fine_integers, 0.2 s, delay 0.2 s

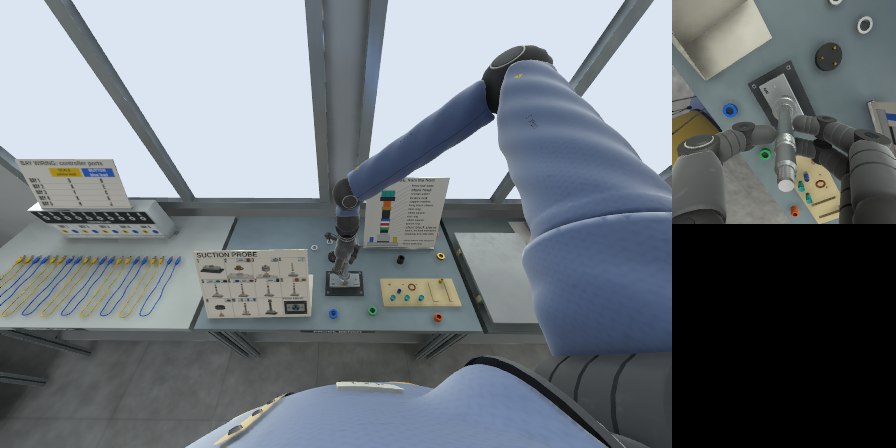R 598 -126 167, 0 0 -100, 76 -65 0, 17, tips 0 -20 159, 15 19 161, -15 19 160. Base. Head -9 48. Camera 136 -18 944, 66 -10 -75, -16 -99 0
59789,-12629,16656,28501,13194,-20,1719,0,-2047,15872,1517,1899,16057,-1517,1944,16034,0,0,0,-1564,8393

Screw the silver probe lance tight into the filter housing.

59781,-12732,16676,26091,17504,-5,1067,0,-2158,15877,1517,1152,16050,-1517,1209,16029,-2,0,0,-1561,8393
